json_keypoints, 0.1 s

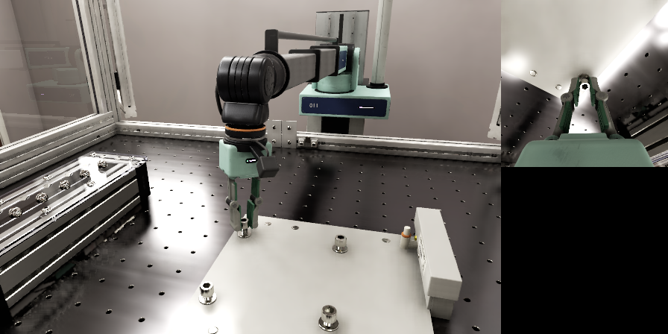R 1117 -43 41, 9 -2 -100, 64 -76 8, 17. Base. Camera 1622 137 356, -88 -29 -38, -30 95 -3
{"arm": {"points": [1105.4, -40.9, 160.1, 1104.9, -29.3, 39.2, 1128.7, -57.4, 42.1]}, "base": [0.0, 0.0, 0.000]}

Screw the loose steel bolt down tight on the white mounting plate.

{"arm": {"points": [1105.4, -41.7, 159.3, 1113.7, -27.3, 39.3, 1120.1, -59.6, 40.4]}, "base": [0.0, -0.2, 0.000]}
